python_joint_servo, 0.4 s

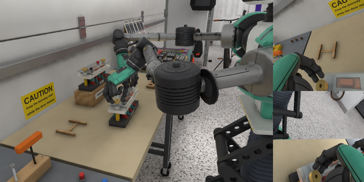R joints 91 21 -82 51 121 -99 -99, 539 -89 965, -2 2 -100, -66 75 3, 24, tips 15 27 125, 24 66 125, 6 66 126, -10 40 66, -22 39 59. L joints 87 32 -83 103 44 -101 97, 539 94 966, 3 2 -100, -85 -53 -3, 25, tips 15 -26 124, 24 -67 125, 6 -66 125, -10 -41 66, -21 -39 59. Torso joints 258. Base. Camera 278 766 1298, 24 -89 -38, -96 -27 0
right.servo_j([1.584, 0.365, -1.433, 0.889, 2.103, -1.721, -1.721])
right.gripper.move(0.024)
right.move_thumb(0.015, 0.027, 0.125)
right.move_index(0.024, 0.066, 0.125)
right.move_middle(0.006, 0.066, 0.126)
right.move_ring(-0.010, 0.040, 0.066)
right.move_little(-0.022, 0.039, 0.059)
left.servo_j([1.517, 0.550, -1.442, 1.804, 0.769, -1.769, 1.699])
left.gripper.move(0.025)
left.move_thumb(0.015, -0.026, 0.124)
left.move_index(0.024, -0.067, 0.125)
left.move_middle(0.006, -0.066, 0.125)
left.move_ring(-0.010, -0.041, 0.066)
left.move_little(-0.021, -0.039, 0.059)
torso.move(0.258)
base.move(0.000, 0.000, 0.000)

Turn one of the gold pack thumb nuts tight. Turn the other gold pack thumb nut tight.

right.servo_j([1.581, 0.372, -1.428, 0.895, 2.106, -1.711, -1.709])
right.gripper.move(0.004)
right.move_thumb(0.017, 0.044, 0.119)
right.move_index(0.023, 0.060, 0.123)
right.move_middle(0.005, 0.060, 0.123)
right.move_ring(-0.010, 0.040, 0.063)
right.move_little(-0.021, 0.039, 0.056)
left.servo_j([1.515, 0.559, -1.442, 1.812, 0.767, -1.756, 1.684])
left.gripper.move(0.006)
left.move_thumb(0.016, -0.042, 0.120)
left.move_index(0.023, -0.062, 0.123)
left.move_middle(0.006, -0.061, 0.123)
left.move_ring(-0.010, -0.041, 0.063)
left.move_little(-0.020, -0.039, 0.056)
